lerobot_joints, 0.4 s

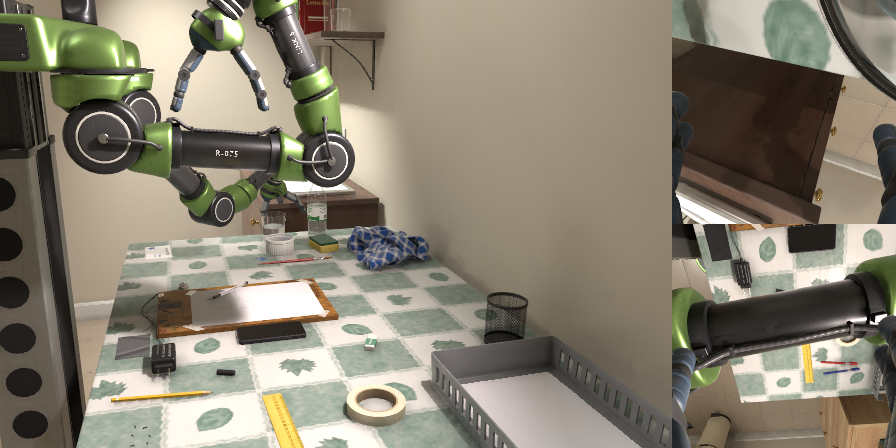R joints -4 76 129 -3 115 2, 274 -201 494, 0 0 -100, 100 0 0, 126, tips 0 -75 146, 12 74 147, -12 74 147. L joints 41 37 78 -30 -116 -47, 531 686 59, 33 34 -88, -94 6 -33, 126, tips 0 75 145, 12 -74 147, -12 -74 147. Torso joints 454. Camera 201 -1233 552, 25 93 -26, 97 -26 0
{"right_j1.pos": -4.0, "right_j2.pos": 76.0, "right_j3.pos": 129.4, "right_j4.pos": -2.8, "right_j5.pos": 114.7, "right_j6.pos": 1.9, "right_grip.pos": 100, "right_thumb_x.pos": 0.0, "right_thumb_y.pos": -74.8, "right_thumb_z.pos": 145.6, "right_index_x.pos": 11.5, "right_index_y.pos": 73.6, "right_index_z.pos": 146.8, "right_middle_x.pos": -11.5, "right_middle_y.pos": 73.6, "right_middle_z.pos": 146.8, "left_j1.pos": 41.0, "left_j2.pos": 37.2, "left_j3.pos": 77.7, "left_j4.pos": -30.4, "left_j5.pos": -115.5, "left_j6.pos": -47.2, "left_grip.pos": 100, "left_thumb_x.pos": 0.0, "left_thumb_y.pos": 75.2, "left_thumb_z.pos": 145.4, "left_index_x.pos": 11.5, "left_index_y.pos": -74.1, "left_index_z.pos": 146.5, "left_middle_x.pos": -11.5, "left_middle_y.pos": -74.1, "left_middle_z.pos": 146.5, "t1.pos": 454.3}

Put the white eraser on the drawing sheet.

{"right_j1.pos": -3.9, "right_j2.pos": 76.9, "right_j3.pos": 128.6, "right_j4.pos": -2.7, "right_j5.pos": 114.5, "right_j6.pos": 1.9, "right_grip.pos": 100, "right_thumb_x.pos": 0.0, "right_thumb_y.pos": -74.8, "right_thumb_z.pos": 145.6, "right_index_x.pos": 11.5, "right_index_y.pos": 73.6, "right_index_z.pos": 146.8, "right_middle_x.pos": -11.5, "right_middle_y.pos": 73.6, "right_middle_z.pos": 146.8, "left_j1.pos": 41.0, "left_j2.pos": 37.6, "left_j3.pos": 78.2, "left_j4.pos": -30.6, "left_j5.pos": -116.2, "left_j6.pos": -47.6, "left_grip.pos": 100, "left_thumb_x.pos": 0.0, "left_thumb_y.pos": 75.2, "left_thumb_z.pos": 145.4, "left_index_x.pos": 11.5, "left_index_y.pos": -74.1, "left_index_z.pos": 146.5, "left_middle_x.pos": -11.5, "left_middle_y.pos": -74.1, "left_middle_z.pos": 146.5, "t1.pos": 495.0}
